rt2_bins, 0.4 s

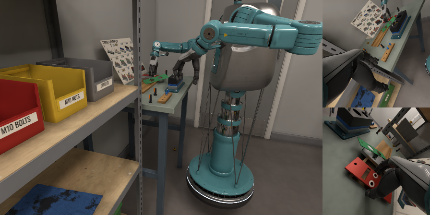R 532 -219 871, 0 0 -100, 16 99 0, 61, tips 15 9 125, 24 85 125, 7 85 125. L 289 379 1003, 0 0 -100, -80 60 0, 70, tips 15 -4 124, 21 -89 125, 4 -89 125. Base. Camera 289 1226 1210, 11 -92 -37, -99 -13 3

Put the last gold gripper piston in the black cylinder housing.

0 128 128 127 128 128 128 113 128 132 128 128 124 128 128 124 128 128 128 128 128 128 128 68 128 128 128 128 128 128 128 128 128 128 128 128
